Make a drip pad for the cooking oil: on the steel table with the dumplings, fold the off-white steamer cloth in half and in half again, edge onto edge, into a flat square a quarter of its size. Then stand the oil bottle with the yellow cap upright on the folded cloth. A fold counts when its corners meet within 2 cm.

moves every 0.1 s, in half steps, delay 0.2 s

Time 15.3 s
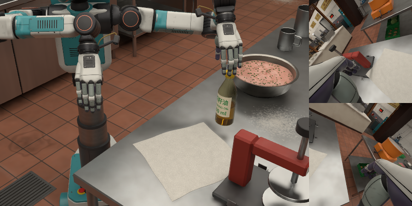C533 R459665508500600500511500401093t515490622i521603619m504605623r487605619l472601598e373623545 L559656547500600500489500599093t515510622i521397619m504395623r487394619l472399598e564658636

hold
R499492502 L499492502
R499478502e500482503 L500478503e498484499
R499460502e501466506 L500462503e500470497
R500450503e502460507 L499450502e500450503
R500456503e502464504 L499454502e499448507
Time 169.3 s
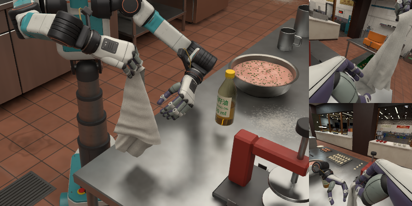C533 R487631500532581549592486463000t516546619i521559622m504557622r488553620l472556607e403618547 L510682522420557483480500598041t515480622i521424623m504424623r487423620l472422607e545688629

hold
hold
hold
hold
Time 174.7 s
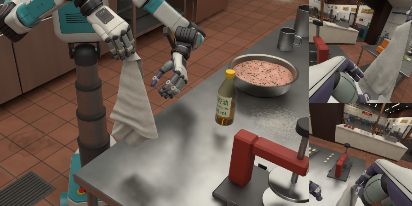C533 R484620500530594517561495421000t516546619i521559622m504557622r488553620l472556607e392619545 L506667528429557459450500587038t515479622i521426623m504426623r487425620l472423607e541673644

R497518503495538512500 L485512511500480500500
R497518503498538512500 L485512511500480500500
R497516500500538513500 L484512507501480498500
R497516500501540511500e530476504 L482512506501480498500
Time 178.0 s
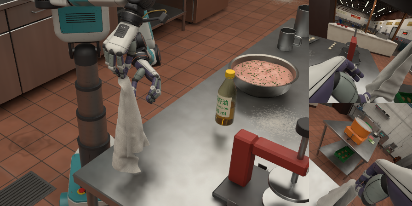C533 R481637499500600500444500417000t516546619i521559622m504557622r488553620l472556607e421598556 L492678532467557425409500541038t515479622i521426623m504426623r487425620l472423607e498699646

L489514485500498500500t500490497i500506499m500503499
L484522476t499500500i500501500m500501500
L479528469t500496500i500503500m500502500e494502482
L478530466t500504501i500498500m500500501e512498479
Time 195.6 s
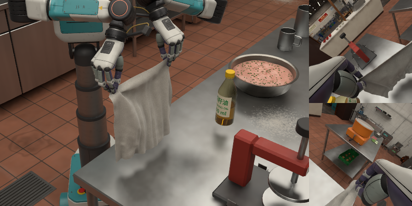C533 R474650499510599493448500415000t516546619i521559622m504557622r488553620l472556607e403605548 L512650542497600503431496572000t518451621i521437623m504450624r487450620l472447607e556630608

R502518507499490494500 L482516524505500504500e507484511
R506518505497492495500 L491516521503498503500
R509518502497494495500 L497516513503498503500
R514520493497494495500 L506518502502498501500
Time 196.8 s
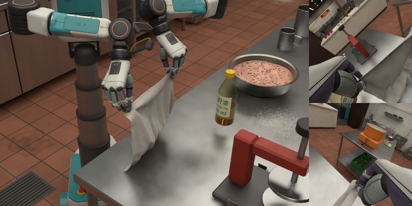C533 R484664495526596489460501408000t516546619i521559622m504557622r488553620l472556607e402614547 L517664543497600503427496568000t518451621i521437623m504450624r487450620l472447607e559628616

R525536482495498488500 L527536483494494495500
R527538483495498488500e512542507 L527538483495496493500
R525538482495498488500e516548508 L527538483495494493500
R525540482495498488500 L527538483494494495500
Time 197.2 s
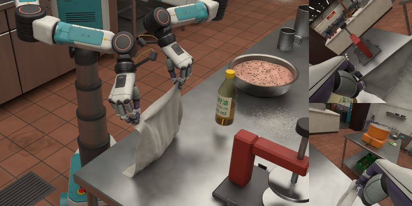C533 R490673491534593487462500407000t516546619i521559622m504557622r488553620l472556607e405621548 L523672539502600499424502565000t518451621i521437623m504450624r487450620l472447607e559629617

R525538482495498488500 L525536482492494494500
R525538482495498488500 L527538483495494493500
R525538482495498488500 L527538483495496493500
R524536484496498489500 L526534485495496493500
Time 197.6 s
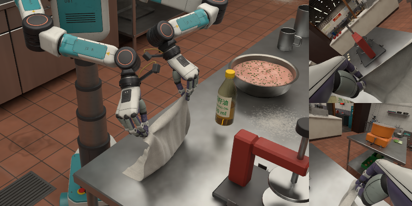C533 R497681486542589484464501407000t516546619i521559622m504557622r488553620l472556607e409630551 L529680535506600496422508562000t518451621i521437623m504450624r487450620l472447607e559633618

R520528488495498491500 L520528488495496496500
R513518490495498493500 L513520490497496497500
R507512495498500496500 L508510494497498497500
R503504497 L504504498
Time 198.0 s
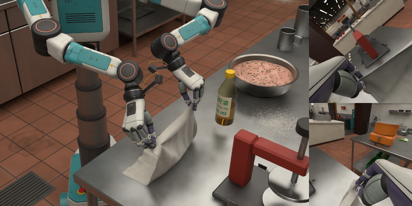C533 R502689483549585482466500406000t516546619i521559622m504557622r488553620l472556607e415635554 L535688532510599493420512559000t518450621i521437623m504450624r487450620l472447607e558636617

hold
hold
hold
hold
hold
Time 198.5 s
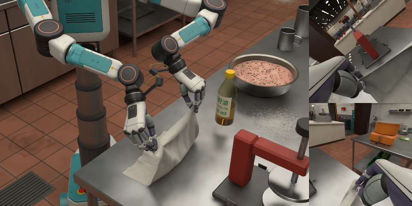C533 R503690482550585482466500406000t516546619i521559622m504557622r488553620l472556607e416636555 L536689531511599492420514558000t518450621i521437623m504450624r487450620l472447607e558636617

R500504500 L499502502498500499500
R500510500 L499508502498498496500
R503518500 L499518502495498493500
R503524500 L500524500492498491500
R503530500499502502500 L497528503492498488500
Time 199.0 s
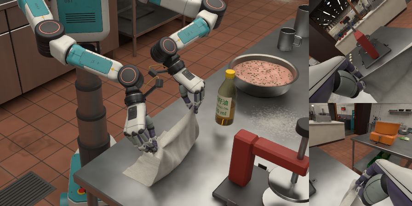C533 R503691482550585482465500406000t516546619i521559622m504557622r488553620l472556607e417637556 L536690531513599491420516557000t518450621i521437623m504450624r487450620l472447607e557637617

R500534500 L493532505492498488500
R496534505502502504500 L488536508492498488500
R489532507504504508500 L484536510492498488500
R484532513504506511500 L477534515492498488500
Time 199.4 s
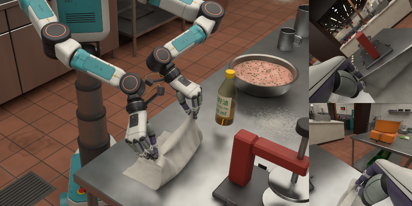C533 R503699482549585481465500406000t516546619i521559622m504557622r488553620l472556607e421640559 L535697531522596485421526555000t518450621i521437623m504450624r487450620l472447607e556641616

R479532516504508511500 L473534519492498488500
R476528516505508512500 L471532520492500491500
R476526516505506512500 L471530520492500491500
R479522516505506512500 L471528520495498491500
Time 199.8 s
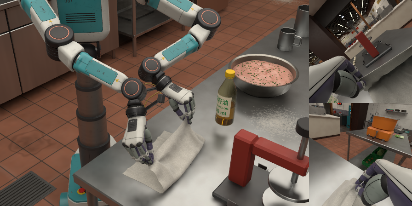C533 R499706485541589482460500408000t516546619i521559622m504557622r488553620l472556607e423643561 L530705534531593480423537552000t518450621i521437623m504450624r487450620l472447607e553648615

R476520516507508514500 L471524520495498493500
R476518516507508514500 L472522521497500495500
R477516518507506514500 L473520519497500495500
R480514515505506512500 L476520516498500496500
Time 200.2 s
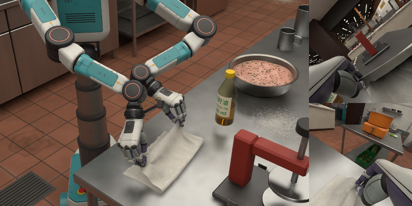C533 R494712489531594484455500411000t516546619i521559622m504557622r488553620l472556607e423645562 L524711539536590476425543550000t518450621i521437623m504450624r487450620l472447607e549655614

R483514512505506509500 L478516513498500496500e489512491
R487510510505504507500 L485510511
R492504506502502504500 L491506505
L496504505
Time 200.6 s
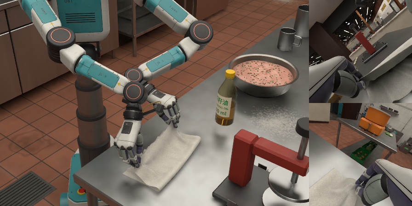C533 R489715492523597487451500413000t516546619i521559622m504557622r488553620l472556607e423646562 L519715542539588474426547549000t518450621i521437623m504450624r487450620l472447607e546659612

hold
R500500500
L500498500
hold
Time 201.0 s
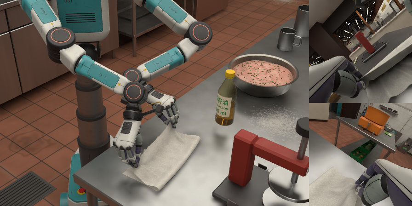C533 R489715492521597488451500413000t516546619i521559622m504557622r488553620l472556607e423646562 L518716542539588474426547549000t518450621i521437623m504450624r487450620l472447607e545660612

R496500502502500501500 L499500502498500499500
R493502505 L497502503
R489504507500502503500 L496506505498500499500
R487508510502502504500 L493506505
R485510511502502504500 L493508505498500499500
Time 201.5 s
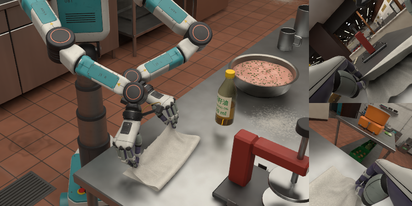C533 R488716493521597488451500413000t516546619i521559622m504557622r488553620l472556607e422646562 L518716542539588474427547549000t518450621i521437623m504450624r487450620l472447607e545660612

R484508513502502504500 L495510506497500497500
R485508511503502505500 L494510508
R487510510 L495508506500500497500
R492512506503502503500 L497508503500500497500
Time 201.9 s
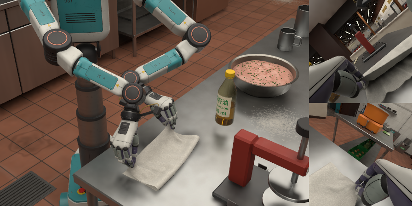C533 R485718495518598489449500414000t516546619i521559622m504557622r488553620l472556607e420648561 L517718543541587472427549548000t518450621i521437623m504450624r487450620l472447607e544662612

R496514505503502505500 L497510503498500499500
R502514504503502505500 L499512504498500499500
R502512501503502505500 L502512504498500499500
R502508501 L502508501498500499500
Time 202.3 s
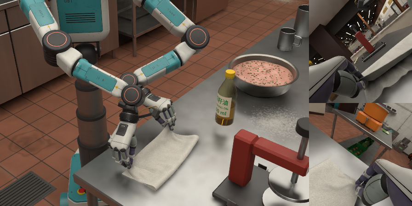C533 R483721496514599491448500414000t516546619i521559622m504557622r488553620l472556607e420649562 L516720544542586472428551548000t518450621i521437623m504450624r487450620l472447607e543663612

R500504500 L499504502
hold
hold
R499500502
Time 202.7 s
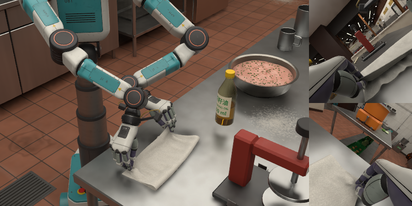C533 R483723497512599493447500415000t516546619i521559622m504557622r488553620l472556607e425649565 L516722545543586471429552547000t518450621i521437623m504450624r487450620l472447607e542665612

hold
hold
hold
R498500499 L501500498
R498500496 L498500496
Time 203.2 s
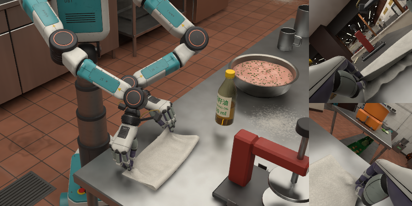C533 R483723497512599493447500415000t516546619i521559622m504557622r488553620l472556607e424649565 L516722545543586471429552547000t518450621i521437623m504450624r487450620l472447607e542665612

R497498495 Lt499487493
R495498496 L497498497t499492495i500508498m501504497r500498500l500499500
R497498497t501509496 Lt498502499m500499498r500496500l500497500
R497498497t500504498i500493498m500499499r500502500l500501500 L497498500t497512502i500505500m500490501r500490501l500495501
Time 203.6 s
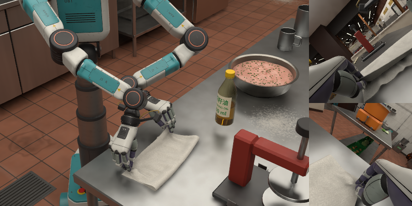C533 R483723496512599493448500415000t516546619i521559622m504557622r488553620l472556607e425649565 L516722544543586471429552547000t518450620i521437623m504450624r487450620l472447607e542665612

Rt499495502i500498500m500502501r500505500l500505500 L497496503i500507499m500493500r500496500
Rt499488503i500504501m500506501r500507500l500506501 L495496503t496514502i500503500m500490500r500495500l501495500
R500496500t499488503i500503501m500505501r500506500l501505500 Lt498506500m500497499r500499499l500497500
Rt500488502i500507501m500506500r500507500l500506500 L497496503t500505500i500495501m500496500r500495499l500495500
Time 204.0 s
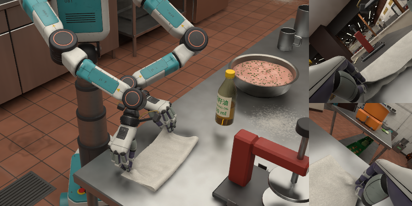C533 R482723496512599493447500415000t516543620i521558622m504558622r488557620l472558608e424649565 L515722544543586471429552547002t516460622i521443622m504443623r487442620l472442608e541665612

R500496500502500501500t500497501i500501500m500501500r500502500l500503500 L496496505t500500499i500498500m501500500r500499500l499497500
R499496502t500496500i500503500m500503500r500504500l499505500 L495496503t500503500i500496501m500497500r500496500l500496500
R499492502t500499500i500501500m500501500r500501500l500502500 L493494505502500501500t500501500i500499500m500499500r500499500l500497500
R498484499t500496500i500504500m500504500r500505500l500505500 L488488508505500507500t500504500i500495501m500496500r500495500l500496500
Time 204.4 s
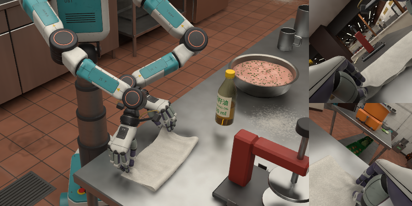C533 R482722495511599493447500415016t515532622i521563623m504563623r488563620l473564608e425649565 L515721545543586471429552547011t515466622i521440622m504439623r487439619l472437608e541665612

R498474499t500499500i500501500m500501500r500502500l500502500 L484480510508502512500t500502500i500498500m500498500r500498500l500498500
R497464503498500499500t500496500i500504500m500504500r500505500l500505500 L484470513511502515500t500505500i500495500m500495500r500495500l500496500
R492456506498500496500t500498500i500502500m500501500r500501500l500502500 L486462514513504519500t500501500i500499500m500499500r500499500l500499500e522470502
R489444509495498493500t500495500i500505500m500505500r500504500l500504500 L495446509516508521500t500504500i500496500m500496500r500496500l500496500
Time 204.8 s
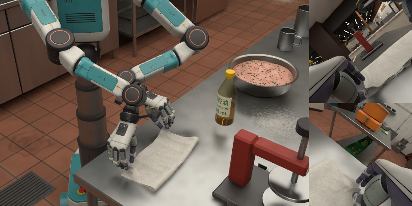C533 R482718495512599493447500415022t515529622i521566623m504566623r487567620l472568608e422648563 L512718546537589475426545550018t515469622i521436623m504436623r487435619l472434608e542664612

R488434514495496491500t500498500i500501500m500501500r500501500l500501500 L506432505516510521500t500502500i500498500m500498500r500499500l500498500
R489428517493496489500t500496500i500504500m500504500r500504500l500504500e436474465 L515426504516512521500t501505500i500495500m500495500r500495500l500495500
R486432517493496489500t500498500i500501500m500501500r500502500l500502500e445474470 L516428503516514518500t501502500i500499500m500499500r500499500l500499500
R490450512496498492500t500495500i500505500m500505500r500505500l500505499e457482483 L512444502511512515500t500504500i500496500m500496500r500496500l500496500
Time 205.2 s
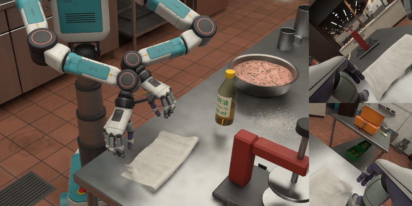C533 R480705498517598489449500414029t515526622i521570623m504570623r487570620l472572608e410644555 L511706549521596484424526559025t514472622i521433623m504432623r487432619l472430608e549655615

R494468508498498493500t500493500i500507500m500507500r500507500l500506499e475490489 L507464501508506509500t500506500i500494500m500494500r500494500l500494499
R499484504t500490500i500510500m500510500r500509500l500509498 L504482501t500509500i500490500m500490500r500490500l500491499
Rt500489500i500511500m500511500r500510499l500510498 Lt500511500i500489500m500489500r501489500l501491498
Rt500489500i500510500m500510500r500510500l500509498 Lt500512500i500489500m500489500r501489500l501492498
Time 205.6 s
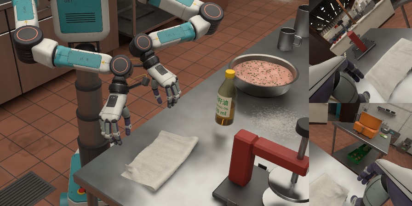C533 R478695500524596486451500413041t515520622i521576623m504576623r487577620l472578607e400640550 L513695549511599491426514566036t515478622i521427623m504426623r487426620l472424608e556644619

Rr500507500 Lt500510500i500491500m500491500r500491500l500492498
Ll499494498
L500500500500502500500
hold
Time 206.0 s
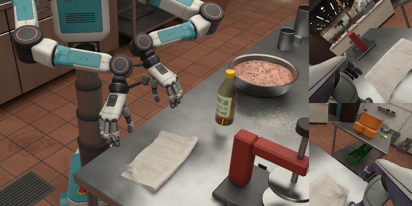C533 R478695500524596487451500413064t515508622i521587623m504587623r487587620l472588605e400640550 L513695549511599491426514566062t515491622i521414623m504414623r488413620l473414605e556644619

Rt500498500i499502499m500496499r500499500
Rt500493501i497508499m500485497r500487499l501495501
Rt500487501i495513497m501466484r501466489l503473501
Rt500485500i495513497m502459474r502454473l507454487
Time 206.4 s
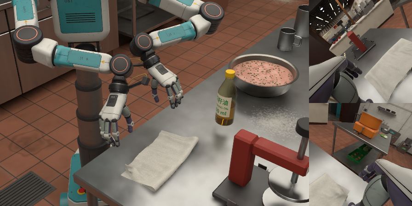C533 R478695500524596487451500413066t515506622i521589622m504585622r487587620l472588605e400640550 L513695549511599491427514566065t515492622i521412623m504412623r487412620l472411604e556643619

Rm502468474r503460467l508455472
Rr503477470l506470466
Rm501494492r501491483l503490479
Rm500496493r501497493l502498493
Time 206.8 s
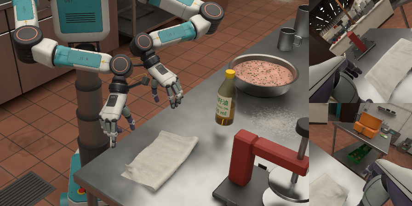C533 R478695500523596487451500413066t515491622i516602619m506542596r490537591l479539588e400640550 L513695549511599491427514566065t515492622i521412623m504412623r487412620l472411604e556643619

Rt500501500i500499501m500497494r500499496l502499496
R497502500498500499500t500505500i500495502
R496508502498502496500t501508500i500492502
R493516502496502492500t500510500i500491503r500499499
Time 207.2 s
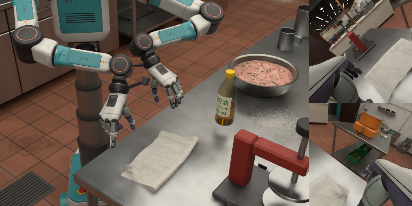C533 R478695500524596486451500413064t515491622i515602619m506536588r491532580l481533573e400640550 L513695549511599491427514566065t515492622i521412623m504412623r487412620l472411604e556643619

R490522502492500488500t500511500i500490502
R487528503492500485500t500511500
R487532503490502484500t500511499i500492501
R487534503490502484500t500509500i500492501
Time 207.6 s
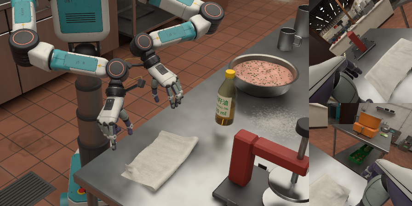C533 R477699500530594482450500413046t515503622i515591622m506536587r491531578l482532571e396643550 L513695549511599491427514566065t515492622i521412623m504412623r487412620l472411604e556643619

R489534504490502484500t500507500i500490501
R487534503488502483500t500505500i500491500e471524507
R486534504490502481500t500505500
R486534504491502482500t500505500
